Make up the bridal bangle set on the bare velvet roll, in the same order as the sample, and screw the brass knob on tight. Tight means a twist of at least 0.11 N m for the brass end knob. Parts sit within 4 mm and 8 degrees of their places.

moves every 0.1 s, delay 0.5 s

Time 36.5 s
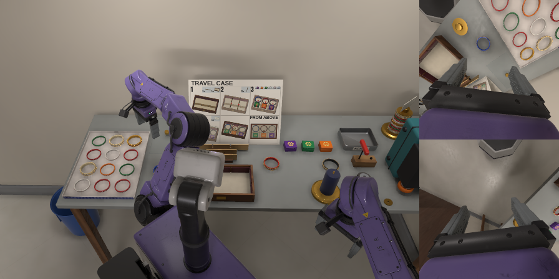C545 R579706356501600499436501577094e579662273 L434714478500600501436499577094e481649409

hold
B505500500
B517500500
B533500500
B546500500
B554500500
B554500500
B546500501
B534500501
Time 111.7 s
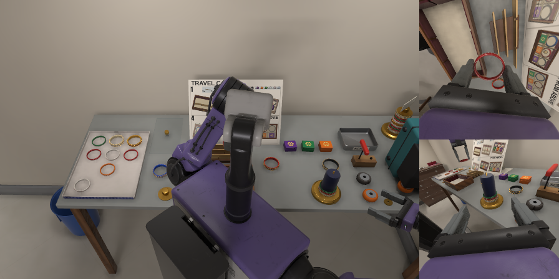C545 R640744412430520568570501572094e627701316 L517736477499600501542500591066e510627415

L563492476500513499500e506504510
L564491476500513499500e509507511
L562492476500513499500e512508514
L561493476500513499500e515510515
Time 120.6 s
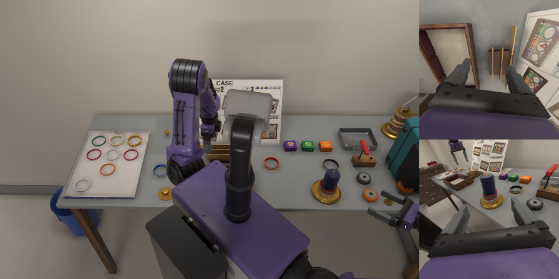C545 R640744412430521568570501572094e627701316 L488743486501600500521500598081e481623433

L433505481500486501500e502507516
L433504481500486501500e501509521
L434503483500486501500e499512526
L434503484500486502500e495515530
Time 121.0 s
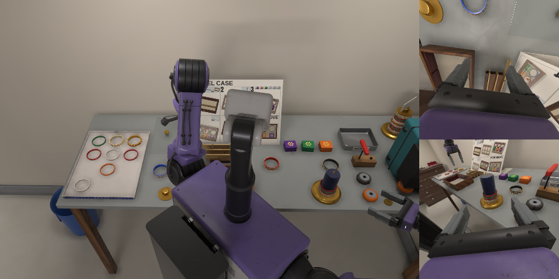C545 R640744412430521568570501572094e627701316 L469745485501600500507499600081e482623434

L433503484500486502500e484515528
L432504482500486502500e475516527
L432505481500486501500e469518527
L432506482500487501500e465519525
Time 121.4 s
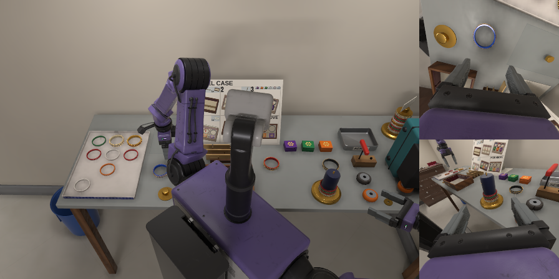C545 R640744412430521568570501572094e627701316 L444746478501600501488500599081e482626441

L433507483500487501500e465524526
L433507484500487501500e462526524
L433506485500486501500e464531525
L432505486500486501500e463535524
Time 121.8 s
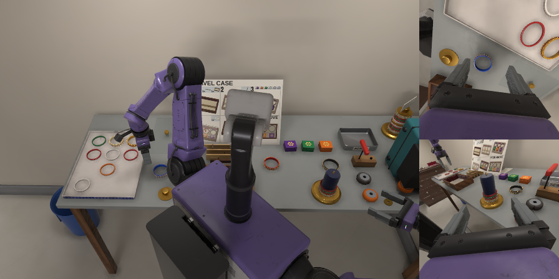C545 R640744412430520568570501572094e627701316 L425747473501600501474499597081e477630448

L432504485499486501500e463538521
L432503484499486502500e463542519
L434503482500486502500e462546516
L435504481500486501500e461549512
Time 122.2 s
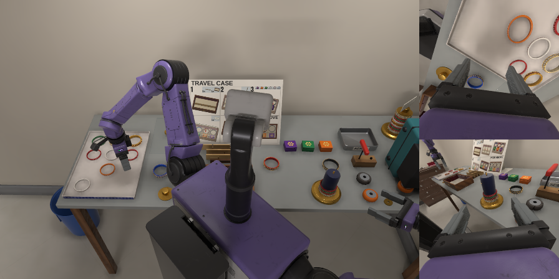C545 R640744412430521568570501572094e627701316 L403750467501600501459499591081e465637457

L440514482500488501500e461555508
L447526484500490501500e462557503
L463535488500493501500e469548499
L480537493e480534498
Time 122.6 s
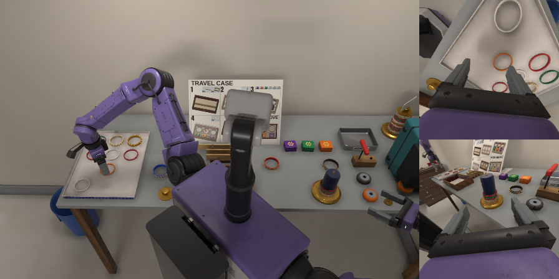C545 R640744412430521568570501572094e627701316 L377751461500600500443500582081e449653465

L493531497
L499521499
L500511500
hold
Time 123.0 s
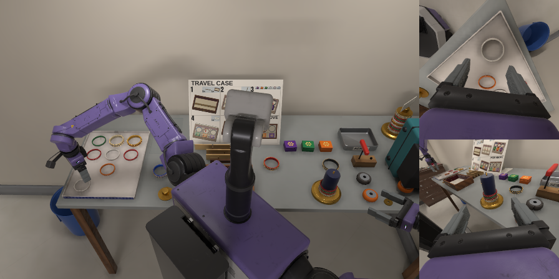C545 R640744412430521568570501572094e627701316 L361757456500600500434500575081e438667467

L500502500
hold
hold
hold
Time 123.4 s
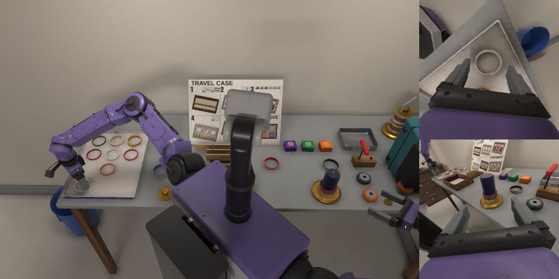C545 R640744412430521568570501572094e627701316 L358767455500600500432500573081e433677466

L500500500
L501502500
L501504500
L501507500
L500508500
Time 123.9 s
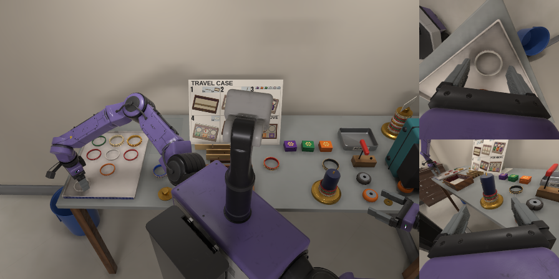C545 R640744412430521568570501572094e627701316 L358768455500600500432499573081e433677466

L500509499
L500507499
hold
L500502500
hold
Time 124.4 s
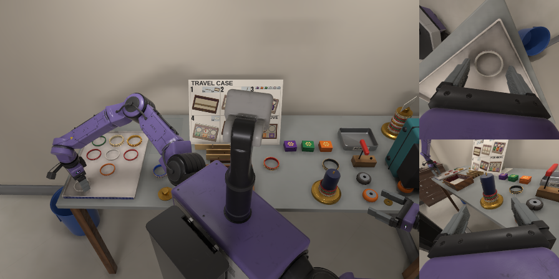C545 R640744412430521568570501572094e627701316 L358769455500600500432499573081e432678466

hold
hold
L500500500500500500497
hold
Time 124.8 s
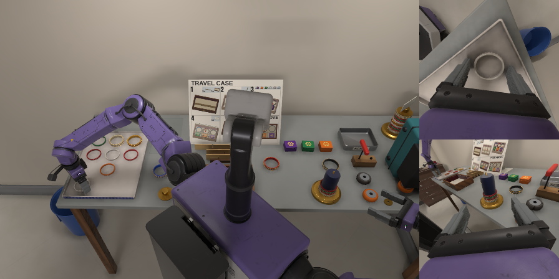C545 R640744412430521568570501572094e627701316 L358771455500600500432499573081e432679466

L500500500500500500497
hold
L500500500500500500497
hold
L500500500500500500497
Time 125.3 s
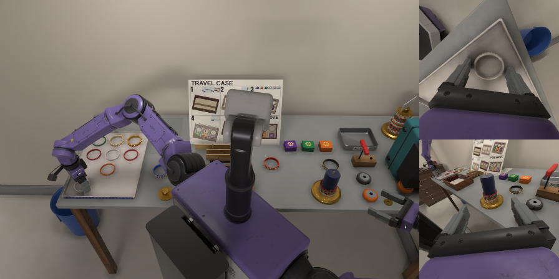C545 R640744412430521568570501572094e627701316 L358771455500600500432499573078e432679466

hold
L500500500500500500497
hold
L500500500500500500497
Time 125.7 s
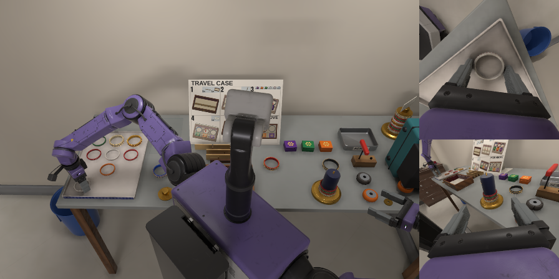C545 R640744412430521568570501572094e627701316 L358771455500600500432499573072e432679466

hold
hold
L500500500500500500496
L500500500500500500509
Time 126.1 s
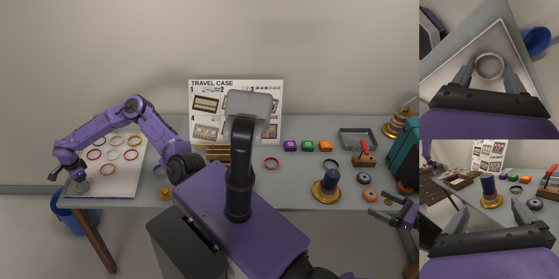C545 R640744412430521568570501572094e627701316 L358772455500600500432499573066e432679466

hold
hold
hold
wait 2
Le498494497
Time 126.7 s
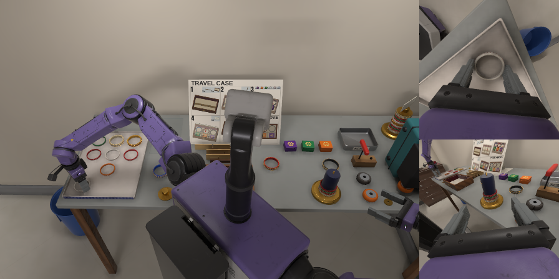C545 R640744412430521568570501572094e627701316 L358772455500600500432499573066e432679466

Le496489494
hold
Le495489493
L500497499
L500494499
L500487499
L500478500
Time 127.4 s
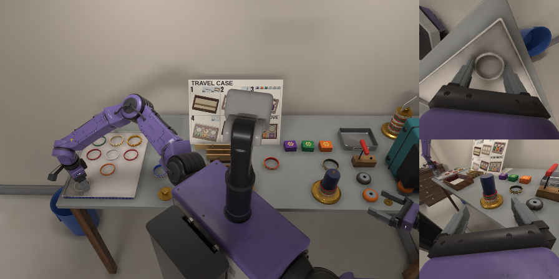C545 R640744412430521568570501572094e627701316 L358772455500600500432499573066e431677465

L501468501
L503458501
L513456504500503500500
L531461510500507500500
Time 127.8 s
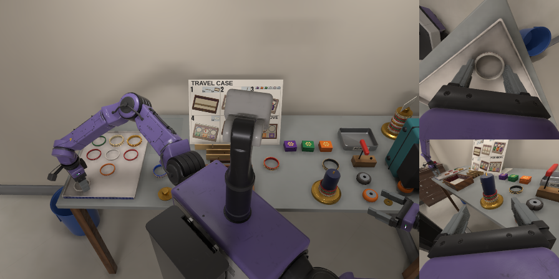C545 R640744412430521568570501572094e627701316 L358770455500600500432499573066e430673463

L548472515500510499500
L559482518500512499500
L563490518500513499500
L563494518499514499500
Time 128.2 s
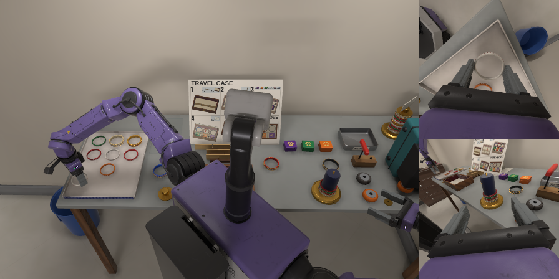C545 R640744413430521568570501572094e627701316 L358759455499600501432499573066e433669464

L564495518499514499500
L565495518499514499500e552478496
L567494517500514499500e554480493
L567493517500514499500e555482490
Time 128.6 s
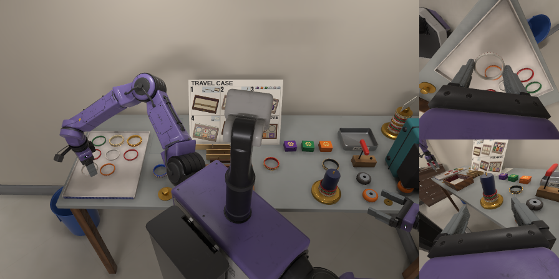C545 R640744413430521568570501571094e627701316 L377749461499600501442498582066e449652465

L566493517500514499500e553484486
L564494517500513499500e551486483
L563495517500513499500e550489481
L564495518500513499500
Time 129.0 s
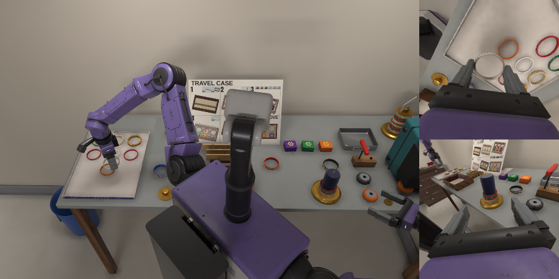C545 R640744412430521568570501571094e627701316 L398748467499600501456499590066e467644464

L564495519500514499500
L564495518500514499500e544495474
L563495518500514499500
L563494518500513499500
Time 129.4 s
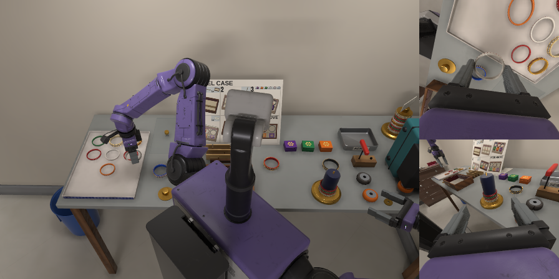C545 R640744412430521568570501571094e627701316 L420745473499600501471499596066e485639459

L563493519500513499500e536500470
L563492518500513499500
L564492517500514499500
L564493517500514499500e526503471
